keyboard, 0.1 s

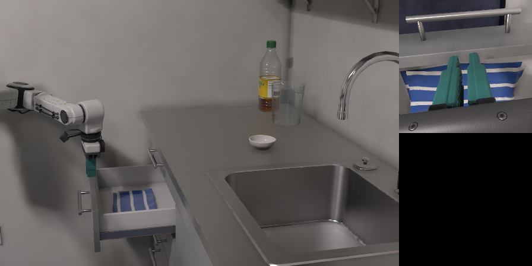R -376 679 1784, -7 99 9, -34 -11 94, 12. Camera 1452, 0 29 96, 100 0 0

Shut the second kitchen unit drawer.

> a16 f3 s11 i3 e2
